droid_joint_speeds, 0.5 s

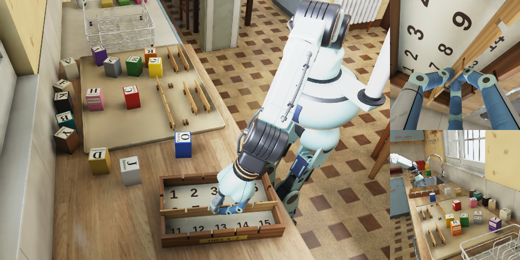R joints -36 56 57 -22 56 -24, 606 362 61, 29 -12 -95, 33 95 -2, 0, tips 0 -9 146, 5 4 146, -5 4 145. Torso joints 322. Base. Camera 864 754 764, -31 -66 -68, -90 43 0

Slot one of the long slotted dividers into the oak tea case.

[-0.02, 0.00, 0.08, -0.10, -0.09, 0.11, 0.75, 0.000, 0.000, 0.000, 0.000, 0.000, 0.000, 0.000, 0.000, 0.000, 0.000, 0.000, 0.000, 0.000]
